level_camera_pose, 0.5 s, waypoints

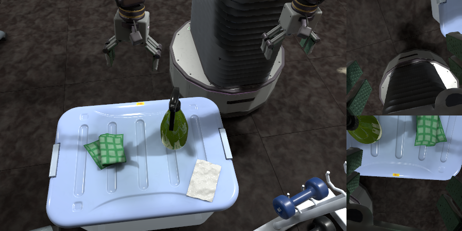R -108 584 599, -7 99 -14, -100 -6 8, 112. L 337 587 658, 0 100 0, -98 0 -18, 112. Camera 1276, 1 81 58, 100 -1 0
R473646400493599486400494508112 L584647414500600500402500482112

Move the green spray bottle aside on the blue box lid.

R489642394492596472401496514112
